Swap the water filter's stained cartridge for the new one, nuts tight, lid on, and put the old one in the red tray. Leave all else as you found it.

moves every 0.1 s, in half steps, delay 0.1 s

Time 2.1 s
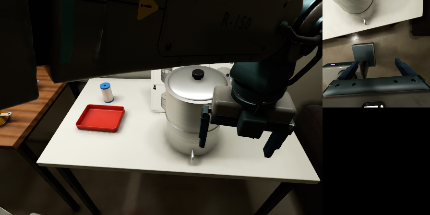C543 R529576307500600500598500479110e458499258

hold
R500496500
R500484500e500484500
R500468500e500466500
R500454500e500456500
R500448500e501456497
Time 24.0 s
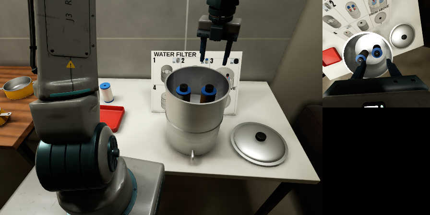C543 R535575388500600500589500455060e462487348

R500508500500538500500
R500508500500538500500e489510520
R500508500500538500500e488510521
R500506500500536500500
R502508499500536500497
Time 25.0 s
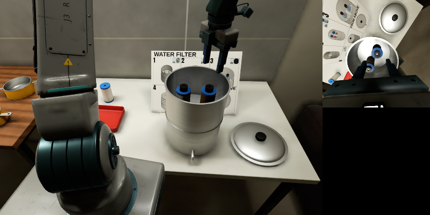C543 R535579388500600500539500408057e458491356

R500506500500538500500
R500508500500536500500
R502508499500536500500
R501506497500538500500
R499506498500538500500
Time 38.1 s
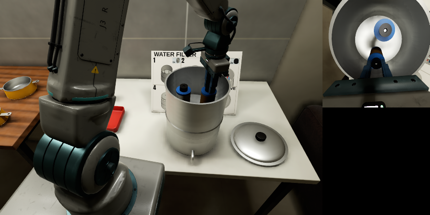C543 R535600387501600500471500596028e480487344

hold
R498496501
R498494501
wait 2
R498498501
R498500501500500500514
R498500501500500500513
hold
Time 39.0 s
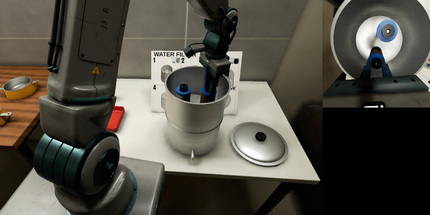C543 R535600387501600500469500595041e480487344

hold
R502500499
hold
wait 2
R500500500500522500500
R500500500500548500500e489504515
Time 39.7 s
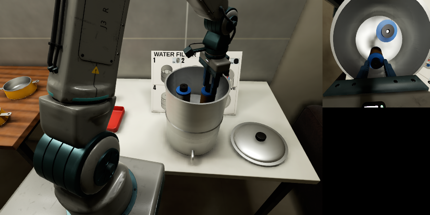C543 R535600387501600500471500596041e480488345

R500502500500576500500
R500502500500596500500
R499500498500606500500
R499498498500608500500e474510525
R499500498500608500500
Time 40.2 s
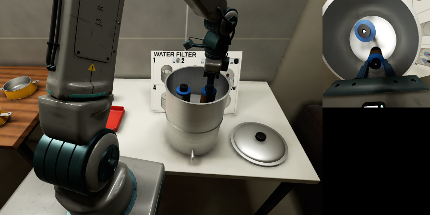C543 R535600387501600500549500587041e475489350

R501500502500608500500
R500500500500608500500e476514529
R500500500500608500500
R500500500500608500500
R502500499500608500500e474520533
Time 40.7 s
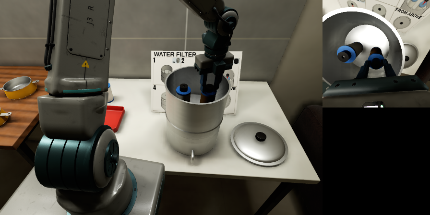C543 R535600387500600500600500506041e468493357

R502500499500608500500
R500502500500608500500e473526535
R500500500500608500500
R500500500500608500500e472528534
R500500500500608500500
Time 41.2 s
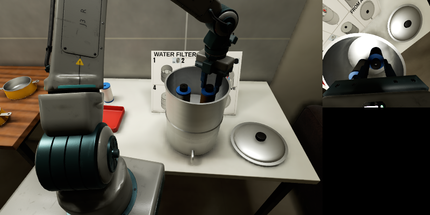C543 R536600387500600500559500419041e461500366

R498502501500608500500e473534535
R500500500502608499500
R500500500502608499500e475538534
R500500500500608500500
R500500500500608500500
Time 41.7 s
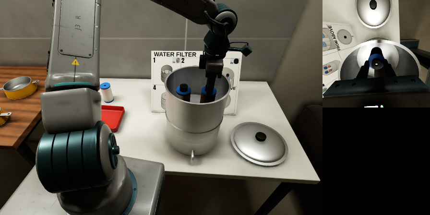C543 R535600387500600500463500407041e454509375

R500500500500608500500e482542530
R501500497500608500500
R500500500500608500500e486544529
R500500500502608499500
R500500500502608499500
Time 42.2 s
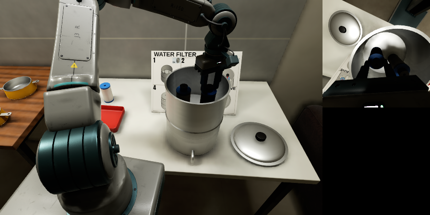C543 R535600387500600500402500481041e450520383

R502500499500608500500e493542522
R502500499500608500500
R500502500500604500500e492542520
R498500501501586502500
R500500500500562500500
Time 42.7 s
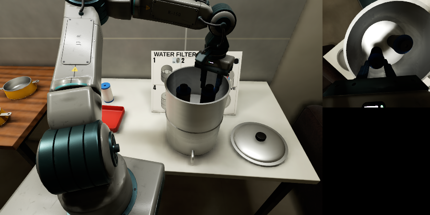C543 R535600387501600500429501571041e448530388

R500500500500534500500
hold
R500500500
hold
R500500500500500500492
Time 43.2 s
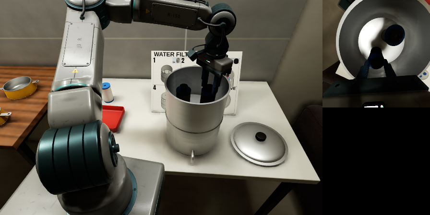C543 R535600387500600500446500584041e448531388

hold
R500500500500500500492
hold
R500500500500500500492
hold
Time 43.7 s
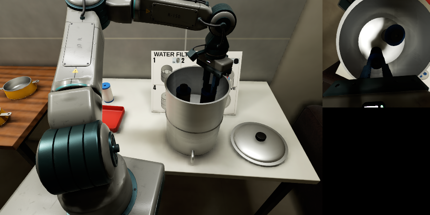C543 R535600387500600500446500584028e448531388

R500500500500500500492
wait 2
R500500500500478500500
R500500500500454500500e499490496
R500500500500428500500
R500498500500408500500
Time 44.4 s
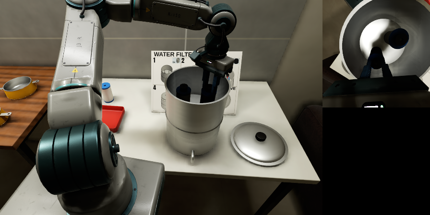C543 R535600387500600500423500564028e448529387

R500498500500398500500e505464482
R500498500500398500500
R500498500500398500500
R500498500500396500500e510462479
R500498500500396500500
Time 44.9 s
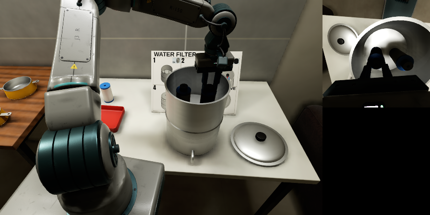C543 R535600387500600500403500475028e450518381

R500496500500398500500
R500496500500398500500e515462473
R501496502500396500500
R503496501500396500500
R503496501500398500500e521464471
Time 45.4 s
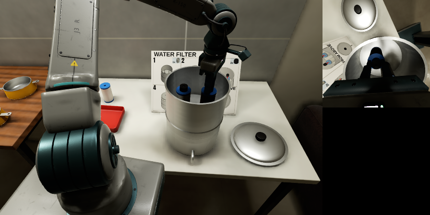C543 R535600387500600500465500406028e455508374

R503496501500398500500
R501496502500400500500
R501496502500418500500e516474474
R503496501500440500500
R503496501500468500500
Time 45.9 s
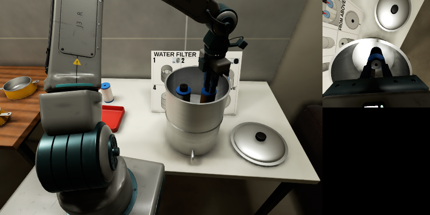C543 R535600387500600500542500409028e460500367

hold
hold
R501496502500480500500
R501496502500456500500
R501496502500430500500e515484480
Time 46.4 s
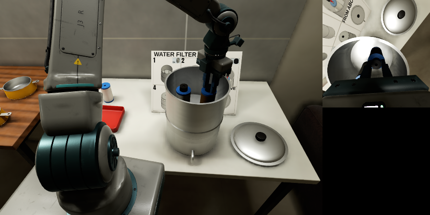C543 R535600387500600500560500420028e461498365

R503496501500412500500
R503496501500404500500
R503498501500400500500
R501498502500400500500e521482474
R501498502500400500500
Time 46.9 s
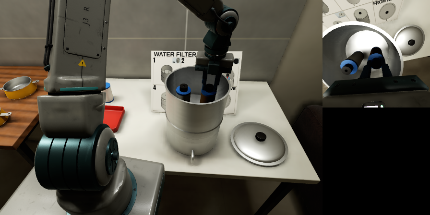C543 R535600387500600500600500495028e468493358

R501498502500400500500
R501498502500400500500
R501498502500400500500e520488476
R501498502500400500500
R501498502500400500500
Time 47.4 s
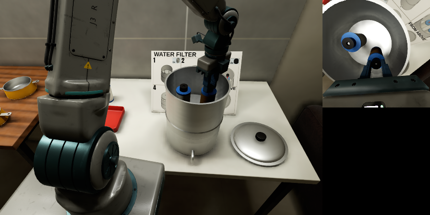C543 R535600387500600499564500577028e474490351

R501498502500400500500
R501498502500400500500e518492480
R500498500500404500500
R500498500500422500500
R500498500500442500500
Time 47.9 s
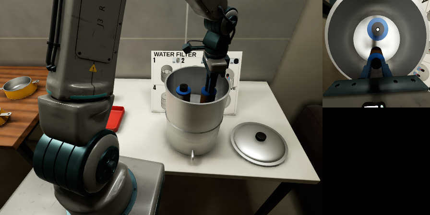C543 R535600387501600500483500599028e479488345

R500498500500468500500
hold
hold
R500500500500500500514
R500500500500500500513
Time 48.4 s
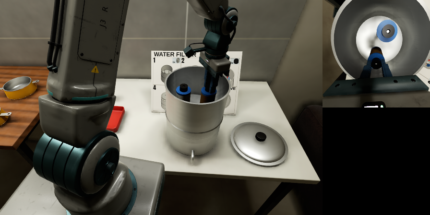C543 R535600387501600500469500595030e480487344

hold
R500502500
hold
hold
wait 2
R500500500500522500500
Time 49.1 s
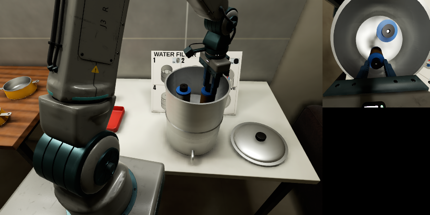C543 R535600387501600500469500595041e480487345

R500500500500548500500
R500500500500576500500e482506520
R500500500500598500500
R498498501500606500500
R500498500500608500500e475510524
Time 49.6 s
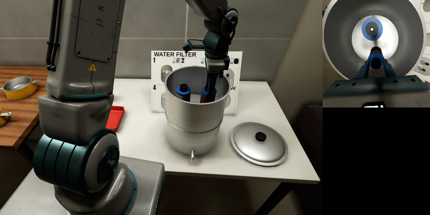C543 R535600387501600500531500595041e476489349

R500500500500608500500
R498502501500608500500
R500500500500608500500e476514529
R501500497500608500500
R500500500500608500500
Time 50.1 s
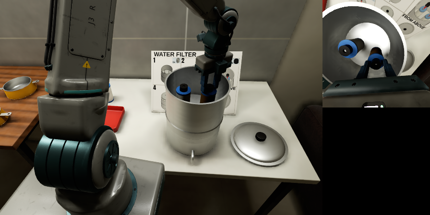C543 R535600387500600500597500525041e469492356

R500500500500608500500e472520534
R501500502500608500500
R499500503500608500500
R502500499500608500500e472528534
R501500497500608500500
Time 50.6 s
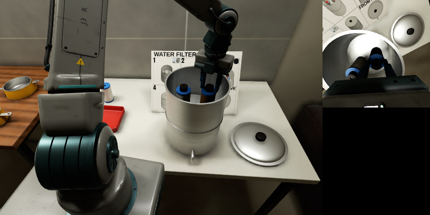C543 R535600387500600500573500432041e462498365

R500502500500608500500
R500500500500608500500e473534535
R500500500502608499500
R499500498502608499500e475538534
R499500498500608500500
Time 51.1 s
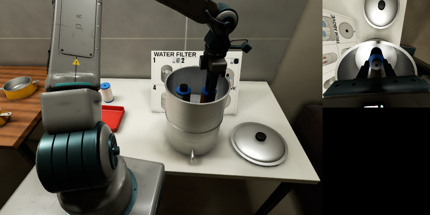C543 R535600387500600500482500402041e455507374

R500500500500608500500
R501500502500608500500e484542530
R502500499500608500500
R500500500500608500500e486542526
R499500498500608500500
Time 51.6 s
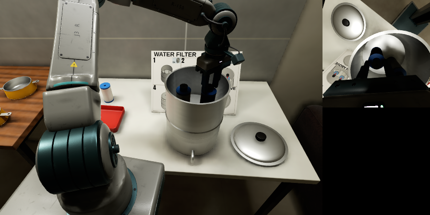C543 R536600387500600500407500462041e451518381

R500500500502608499500e490542524
R500500500502608499500
R500500500500608500500e493542522
R500500500500604500500
R500502500500586500500
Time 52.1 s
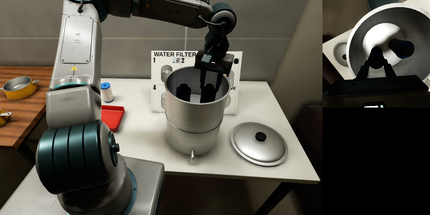C543 R535600387500600500418501558041e448529387

R500500500500562500500e497524509
R502500499500534500500
R500500500
hold
R500500500500498500492
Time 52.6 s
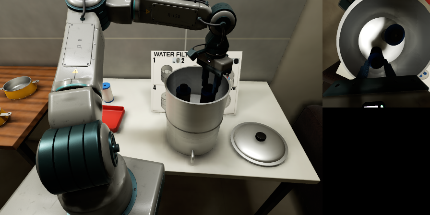C543 R535600387500600500446501584041e448532388

hold
R500500500500500500492
hold
R500500500500500500492
hold
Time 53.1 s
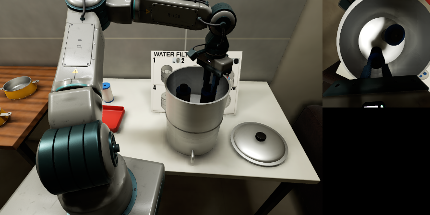C543 R535600387500600500446501584026e448532388

R500500500500500500492
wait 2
R500500500500478500500
R498500501500454500500
R500500500500430500500e502476489
R500500500500410500500
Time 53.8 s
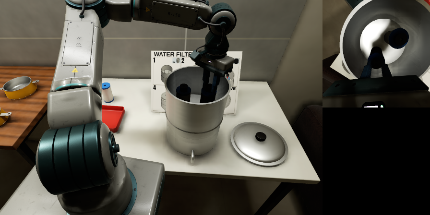C543 R535600387501600500423501564026e448529387

R500500500500400500500e506466484
R499500498500398500500
R500500500500398500500e509464482
R500500500500400500500
R502500499500400500500
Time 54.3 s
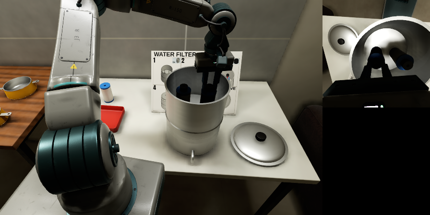C543 R535600387501600500403501476026e450519382

R502500499500398500500e515464475
R502500499500398500500
R502500499500398500500
R503500501500398500500e518464473
R503500501500398500500
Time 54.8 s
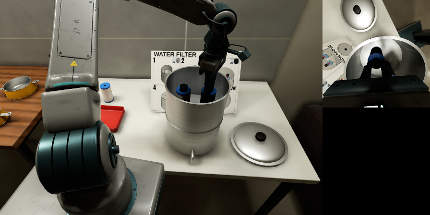C543 R535600387500600501462501407026e454508374

R503498501499398498500
R503498501500400500500e521468471
R503498501500400500500
R503498501499398498500
R504498502499398498500
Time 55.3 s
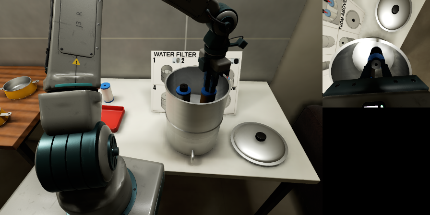C543 R535600387500600500552500415026e460499366

R504498502500398500500e522476473
R502498503500398500500
R502498503499398498500
R502498503500400500500
R501498502500400500500e521482471
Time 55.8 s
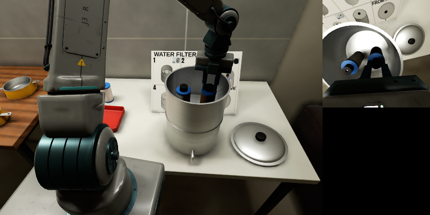C543 R535600387500600500600500492026e468493358

R501496502500398500500
R501496502500398500500
R499496503500398500500e519486475
R499496503500398500500
R499496503500398500500
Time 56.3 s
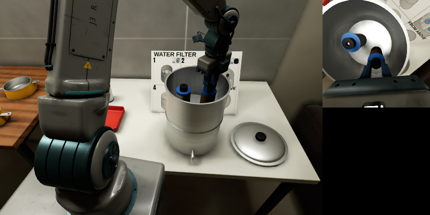C543 R535600387500600499565500576026e474490351

R498498501500400500500
R498498501500400500500e517492479
R498498501500402500500
R498498501500418500500
R498498501500442500500
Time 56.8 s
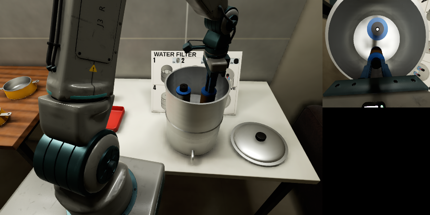C543 R535600387501600500483500599026e479488345

R497498499500470500500
R497498499500490500500
hold
hold
R498498501500500500515
R498500501500500500514
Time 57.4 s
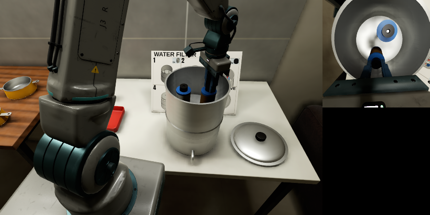C543 R535600387501600500469500595026e480487345

hold
hold
hold
hold
hold
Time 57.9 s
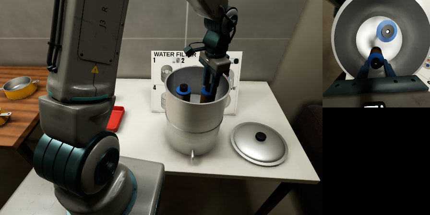C543 R535600387501600500469500595040e480487345

hold
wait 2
R502500499500524500500
R502500499500550500500e487504513
R500500500500576500500
R498500501500596500500
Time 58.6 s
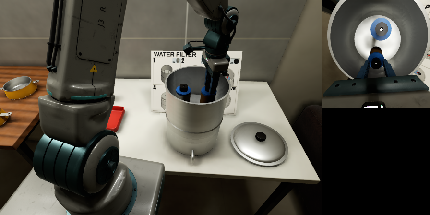C543 R535600387501600500502500600040e478488347

R500500500500606500500e477508523
R500500500500608500500
R498500501500608500500
R500500500500608500500e475512527
R499500498500608500500
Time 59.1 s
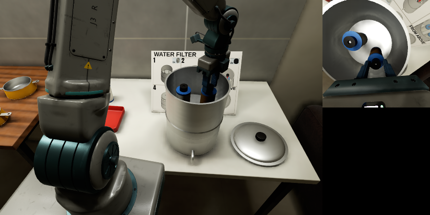C543 R535600387500600500585500553040e472491353

R500500500500608500500
R500500500500608500500e474518533
R502500499500608500500
R500500500500608500500
R500500500500608500500e472526534
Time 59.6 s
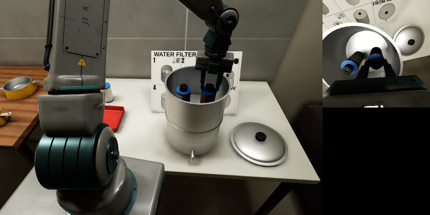C543 R535600387500600500590500457040e465495361

R500500500500608500500
R498500501500608500500e472532536
R500500500500608500500
R502502499500608500500
R502502499500608500500e475536534
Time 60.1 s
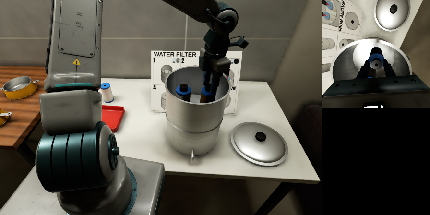C543 R535600387500600500512500401040e458503370

R499500498500608500500
R498500501500606500500e477540533
R500500500500608500500
R502500499500608500500e483542531
R502500499500608500500
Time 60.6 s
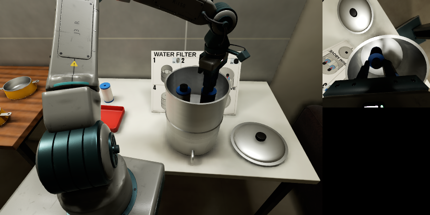C543 R535600387500600500423500437040e452514379

R502500499500608500500
R500500500500608500500e485542525
R500500500500608500500
R500500500500608500500e489544522
R500500500500608500500
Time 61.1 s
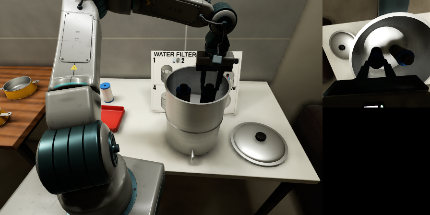C543 R535600387500600500405500531040e449525385

R500502500500604500500
R500500500500586500500e496532515
R500500500500562500500
R500500500500534500500
hold
